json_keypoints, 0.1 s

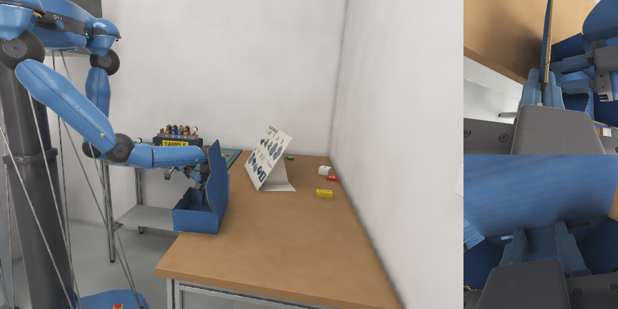R 529 135 19, -2 25 -97, 100 -7 -4, 36. L 477 233 67, 80 -42 -44, -6 -77 63, 6. Base. Camera 706 -943 507, -8 96 -25, 100 9 3
{"right": {"points": [531.3, 105.1, 134.8, 500.8, 136.8, 19.7, 556.3, 133.0, 17.4]}, "left": {"points": [381.7, 283.7, 119.7, 476.5, 223.3, 75.7, 478.1, 243.5, 59.1]}, "base": [0.0, 0.0, 0.000]}

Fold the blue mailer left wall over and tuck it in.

{"right": {"points": [536.7, 103.1, 129.3, 501.0, 134.7, 15.6, 556.6, 130.8, 10.9]}, "left": {"points": [381.6, 273.0, 126.1, 477.1, 221.4, 74.0, 478.4, 238.5, 63.3]}, "base": [0.1, 0.0, 0.000]}
